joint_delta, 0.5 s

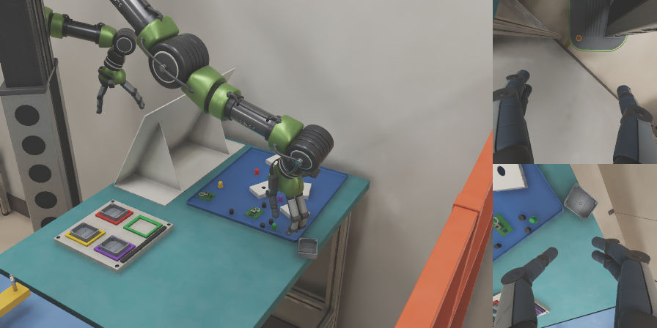R joints 40 41 35 18 -111 28, 505 -542 965, 0 0 -100, 39 -92 0, 51, tips 0 -35 145, 12 33 147, -12 33 146. L joints -4 -49 124 0 -108 -1, 100 219 945, 12 -1 -99, -99 9 -12, 126, tips 0 75 145, 12 -74 147, -12 -74 147. Torso joints 832. Base. Camera 248 -1503 1695, 15 85 -50, 99 -17 1

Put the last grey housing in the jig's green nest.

R520420639699667925503t500499500i500502500m500502500 L501500500500500500500 B500500500
